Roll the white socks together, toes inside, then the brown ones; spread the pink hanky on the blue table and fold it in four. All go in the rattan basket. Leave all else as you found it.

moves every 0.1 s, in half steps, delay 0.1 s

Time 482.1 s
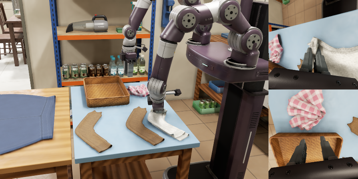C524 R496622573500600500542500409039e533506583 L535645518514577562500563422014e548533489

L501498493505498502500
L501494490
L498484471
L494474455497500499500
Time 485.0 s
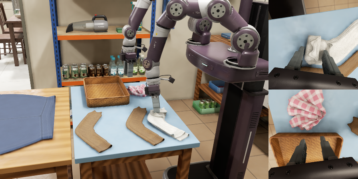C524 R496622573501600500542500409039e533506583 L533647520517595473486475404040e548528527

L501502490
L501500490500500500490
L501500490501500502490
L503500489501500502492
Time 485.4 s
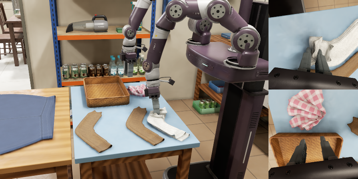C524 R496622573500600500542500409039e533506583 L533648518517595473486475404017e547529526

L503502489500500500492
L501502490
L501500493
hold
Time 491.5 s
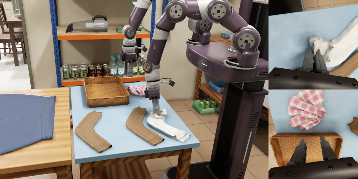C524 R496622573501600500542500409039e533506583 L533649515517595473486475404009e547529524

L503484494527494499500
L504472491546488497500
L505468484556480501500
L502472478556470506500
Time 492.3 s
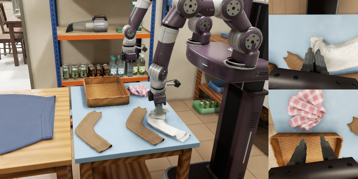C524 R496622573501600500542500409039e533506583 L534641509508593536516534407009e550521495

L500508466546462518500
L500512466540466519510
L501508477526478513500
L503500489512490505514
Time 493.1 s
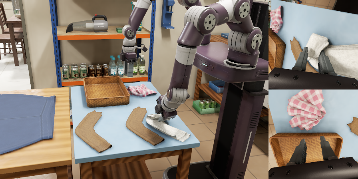C524 R496622573501600500542500409039e533506583 L534641500484576563533565431031e558531471

L511464478479518491500
L508472507462532484500
L505476529451540481500
L502478538443544479511
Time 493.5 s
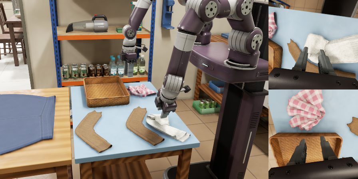C524 R496622572500600500542500409039e533506583 L536635497498586550525549417031e559521475

L500492537437536480500
L497506536431526483522
L495516537429518487500
L491518534432514492500
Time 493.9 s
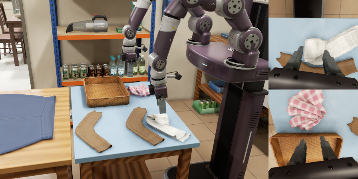C524 R496622573500600500542500409039e533506583 L536634504518598506508505400054e552513498

L490512524451510497500
L495504512473506501500
L499500503489502501500
hold
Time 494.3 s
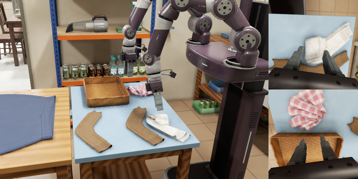C524 R496622573501600500542500409039e533506583 L534636508520595476502475403054e549518517

hold
hold
hold
hold
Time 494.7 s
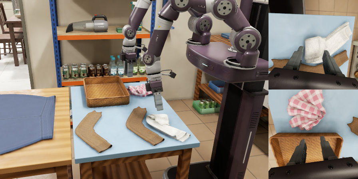C524 R496622573501600500542500409039e533506583 L534637508520595475502474403054e549518517

L503500501
hold
hold
L503498501
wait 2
L502502499
L501510497502496499500
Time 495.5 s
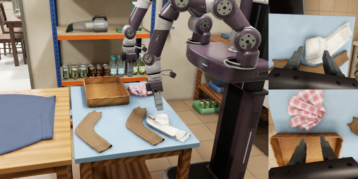C524 R496622573501600500542500409039e533506583 L534637508520595475502474403054e549518518

L495530496501490497500
L491546491499484498500
L493548488500488500500
L498538488501494502493
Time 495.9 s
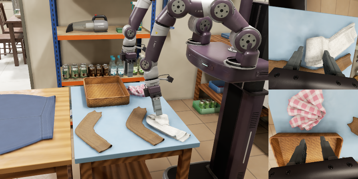C524 R496622573500600500542500409039e533506583 L533644507523594477509474404054e546524517

L503520489501498502500
L505506493501498502485
L504502491
L504502491500500500490
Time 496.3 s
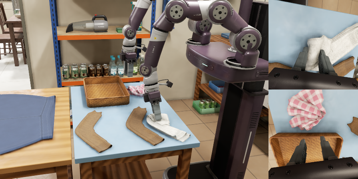C524 R496622573500600500542500409039e533506583 L533648505523595478511475404032e544529515

L503502489500502500490
L503502489500500500490
L505502488500500500490
L506502490498500501493
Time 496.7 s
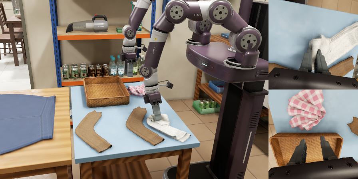C524 R496622573501600500542500409039e533506583 L533648503523595478511475404013e544529513

L505502493
L503502496500500500500
L504502498
L504502498500500500495
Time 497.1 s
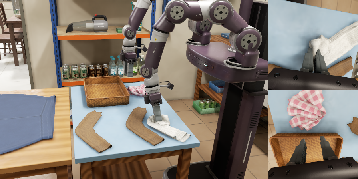C524 R496622573500600500542500409039e533506583 L533649502523595477511475404010e544529512

hold
hold
L504502498
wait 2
L504500498503500501500
L504496495510498501500
L508482493527496503500
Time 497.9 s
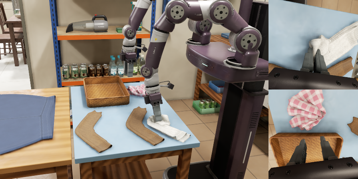C524 R496622573501600500542500409039e533506583 L533648502522595479511476404009e544529512

L510468490543490508500
L510462485551480513500
L511464478549470519500
L511472474544460522500
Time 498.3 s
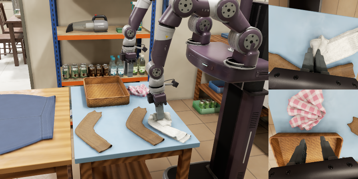C524 R496622573501600500542500409039e533506583 L535643500516598509521505402009e547521499

L510476472539452522500
L509480470537448521500
L512482468534448520500
Re497502499 L513492465532450526500e573524437
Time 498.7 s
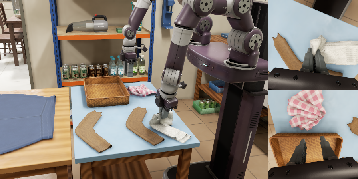C524 R496622573501600500542500409039e533506583 L537638494494593537549535420009e557518482

L516504462530452529500
L517512461526452531500
L517512461524456530510
L514510472514468522509
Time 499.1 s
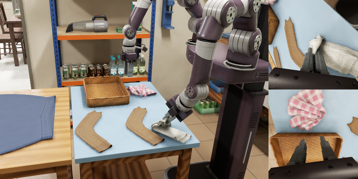C524 R496622573500600500542500409039e533505583 L540639486461579548562561450009e572525469

L510504485507484512521
L506498494502494504500
L506492494500498500520
L516480484500500500500
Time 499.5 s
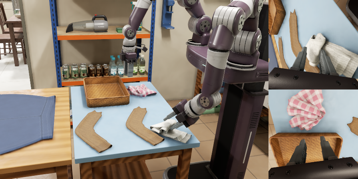C524 R496622573500600500542500409039e533506583 L542640482450573547562568460040e579530463

L527470474499502498500
L524468482492514490500
L512472500483528482500
L496478523476542472500
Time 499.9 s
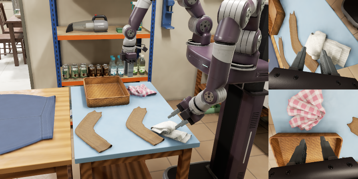C524 R496622572500600500542500409039e533506583 L546635478455576547562564455040e582524462

L485484535470552466500
L481486540466556464500
L481488540465552462511
L477500538456538462500
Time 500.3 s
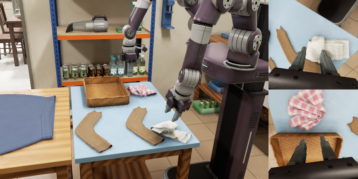C524 R496622573500600500542500409039e533506583 L543631485491592538551537423040e570514473

L473514538449524464513
L469520540442516465500
L469520535442510468500
L476514522454506479500
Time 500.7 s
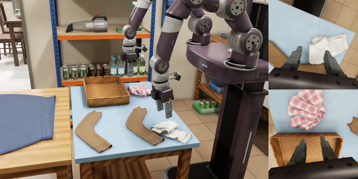C524 R496622573500600500542500409039e533506583 L537634493521598502540493409061e553513492

L487506509474502489500
hold
L502498499497500499500
hold
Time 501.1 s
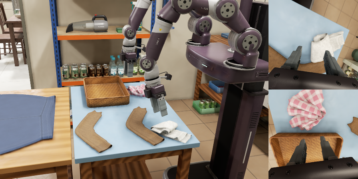C524 R496622573500600500542500409039e533505583 L534636495528595485538475411061e548518504

hold
L504504498
L506510494500496500500
L513526482500490500500
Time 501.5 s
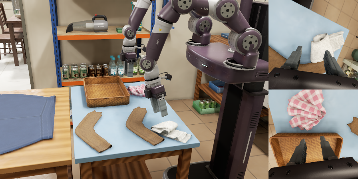C524 R496622573501600500542500409039e533506583 L535636495528595485538474411061e548519504

L516540471500486500500
L517548468501488502500
L515544473501492502495
L512528484500496500500
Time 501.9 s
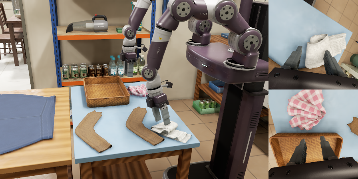C524 R496622573500600500542500409039e533506583 L537645489529595488545475414061e545525499

L507512492500498500478
L506504494
L508504493498500501490
L509504491498500501490
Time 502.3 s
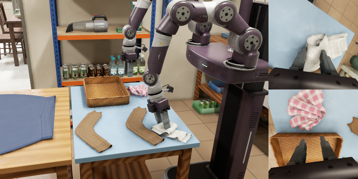C524 R496622573500600500542500409039e533505583 L538648487530595488546475415029e545528497

L509504491500500500490
L510504490500500500490
L510504492500500500490
L508504493501500502490
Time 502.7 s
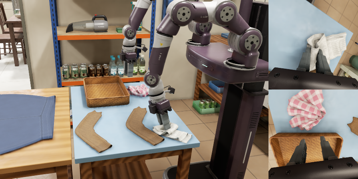C524 R496622573500600500542500409039e533506583 L540648485530595487546474415012e545528495

L507506496501500502494
L505506497500500500494
L504506498502500499495
hold
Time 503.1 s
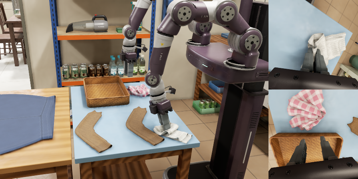C524 R496622573500600500542500409039e533506583 L540648485529595487546474415009e545528495

hold
L504506500500500500500
hold
hold
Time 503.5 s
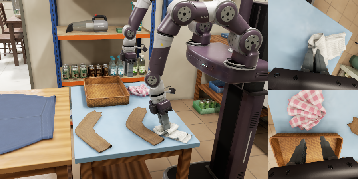C524 R496622573500600500542500409039e533506583 L540648485529595488546475415009e545528495

hold
L505502497503500501500
L505498497509498504500
L511480494524496514500
L516462491539492524500
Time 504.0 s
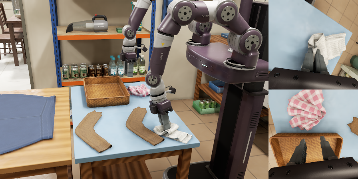C524 R496622573501600500542500409039e533506583 L540648485528595490547477415009e546527493

L520456482545482532500
L521460472545474537500
L523466467542468539500
L524472464538464541500
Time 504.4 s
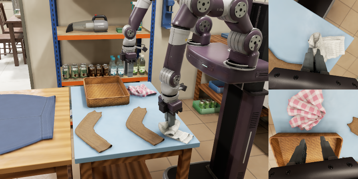C524 R496622573501600500542500409039e533506583 L544640481508598520558512419008e557517477

L527484462536464540500
L530496459532464542500
L533512457529466541500
L534520458526470538510
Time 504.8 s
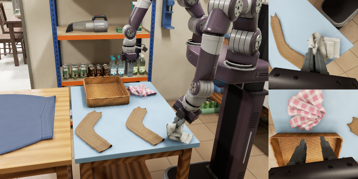C524 R496622573501600500542500409039e533506583 L549637473473587542567548443008e577520461

L528518471518480529500
L516508484509488516520
L508500493
L507494496499498503506
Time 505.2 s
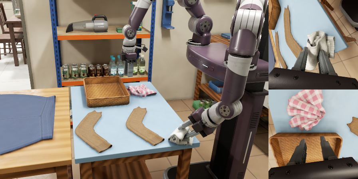C524 R496622572500600500542500409039e533506583 L554640466449572547562569462038e590531450

L518482488498500501500
R503498501 L531472474499502498500
R508498493 L540460460491510496500
R515498482500500500507 L543454449483522493496
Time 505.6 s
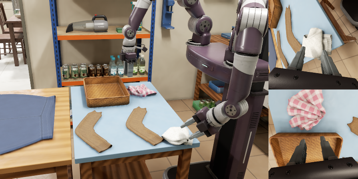C524 R496622573501600500542500409039e533506583 L558637463448572546562569462044e594528449

R532500455499496503500 L542450440471534489500
R548500430498494505506 L540448432464544483497
R559500413497494506500 L540446428458548482500
R564500408496494505506 L540448428459548484500
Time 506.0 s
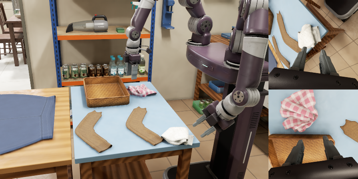C524 R502622564499600500544501410053e536504577 L566628451462583542555556438037e597516452

R564500408497492504500 L531458444468538488500
R563500411497492504505 L517472465479524491500
R562500409496492505500 L508486486490512494500
R564500408496494505506
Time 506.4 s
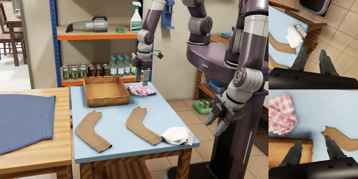C524 R515622545495600499548502412064e545503565 L572619439479593529539536415037e597507456

R564500408496494505500 L503498501
R565500410496492505506
R565500410496492505500
R562500409496492505505
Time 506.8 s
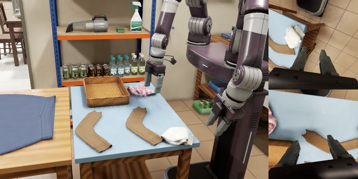C524 R527623525491600497552502415076e554504554 L572619438481594528538534414037e597506457

R557504409496492502500
R553508409495490498505
R541518409495488491500
R530524408495486487504
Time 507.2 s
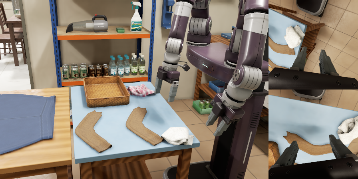C524 R539624507489599495557502418086e563508544 L572619438481594528538534414037e597506457

R525530409493486483500
R525530409493484483504
R523528412493484483500
R522526420494486485500
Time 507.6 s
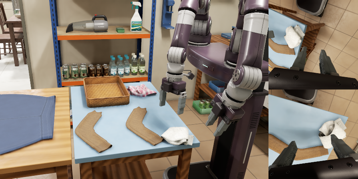C524 R545630488500600492565494424094e563519534 L572619438481594528538534414037e597506457

R517518443494490489500
R509508470496494493500
R503500489
hold
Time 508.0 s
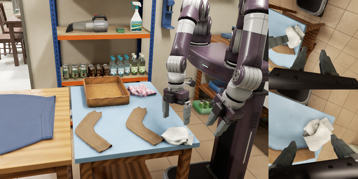C524 R549634475508599490569487429094e562529529 L572619438481594528538534414037e597506457

hold
hold
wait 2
R500498504 L500496504
hold
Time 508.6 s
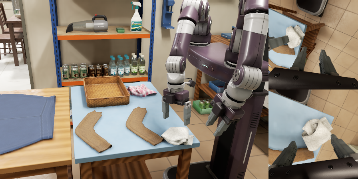C524 R549634475509599490569486429094e562529529 L572619438481594528538534414037e597506457

R500498504
hold
hold
R501502502
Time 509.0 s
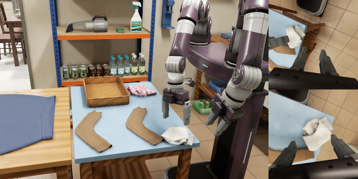C524 R548634475509599490569486429094e562529529 L572619439481594528538534414037e597506457

R500510500
R500528496498498501500
R500546491
R501556490498498501500
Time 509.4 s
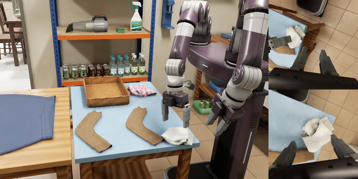C524 R548638474509599490570486430094e562532528 L572619439481594528538534414037e597506457

R503552489498498501500
R507540492
R508526493500498500482
R505514497
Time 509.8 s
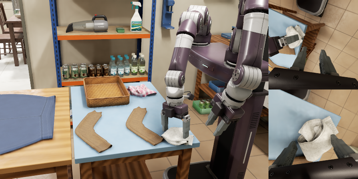C524 R549648472509599489571486431094e562542525 L572619439481594528538534414037e597506457

R504504498498500501472
R503502501
R503502501500500500490
R503502501500500500490
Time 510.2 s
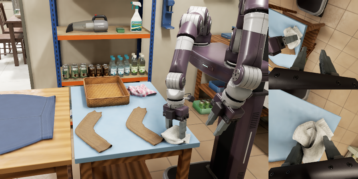C524 R549650471509599489571486431045e562544525 L572619439481594528538534414037e597506457

R503502501500500500490
R505504502500500500490
R504504503500500500490
R504504503500500500490
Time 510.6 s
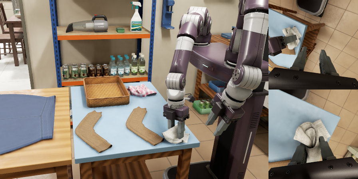C524 R550650471509599489571486431035e562544525 L572619439481594528538534414037e597506457

R502504504501500502490
R502504504501500502490
R500506504502500499490
R501506506502500499500
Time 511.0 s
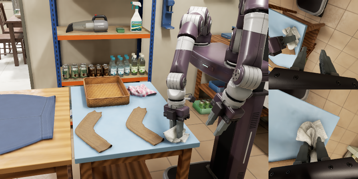C524 R550650470509599488571486431018e562544525 L572619439481594528538534414037e597506457

hold
hold
hold
R502506504501500502490
hold
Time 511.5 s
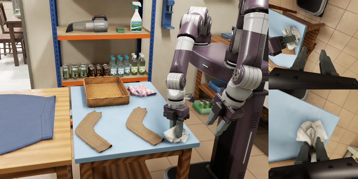C524 R550650470509599489571485431018e562544525 L572619439481594528538534414037e597506457

R501506506500500500493
R501506506
R501506506502500499492
hold
